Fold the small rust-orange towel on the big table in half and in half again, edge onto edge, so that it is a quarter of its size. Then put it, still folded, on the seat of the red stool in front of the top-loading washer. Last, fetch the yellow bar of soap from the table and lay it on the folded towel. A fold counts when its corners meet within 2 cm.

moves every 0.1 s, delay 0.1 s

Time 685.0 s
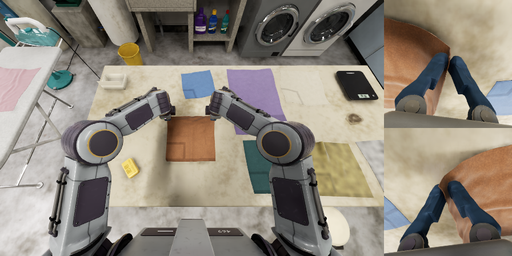C569 R527651322500600509500509400001e549568268 L470651321500600508500492600002e449566267 E500569

hold
hold
hold
hold
hold
hold
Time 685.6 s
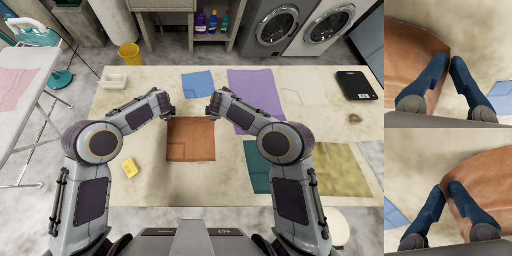C569 R527651322500600509500509400001e549568268 L470651321500600508500492600002e449566267 E500569

hold
hold
hold
hold
hold
hold
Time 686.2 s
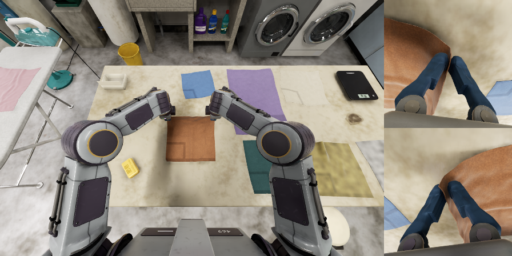C569 R527651322500600509500509400001e549568268 L470651321500600508500492600002e449566267 E500569

hold
hold
hold
hold
hold
